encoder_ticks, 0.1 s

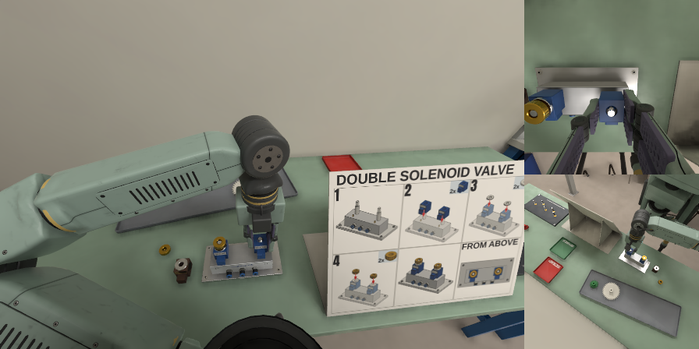R joints -79 106 56 141 54 97 -75, 472 8 89, 0 0 -100, 10 -99 0, 29. Torso joints 555. Base. Camera 241 1 475, 77 1 -64, 1 -100 0
1149,3251,2689,3656,2663,3152,1193,29,555,0,0,2048

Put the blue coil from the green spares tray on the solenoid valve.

1148,3248,2697,3661,2671,3147,1192,24,555,0,0,2048
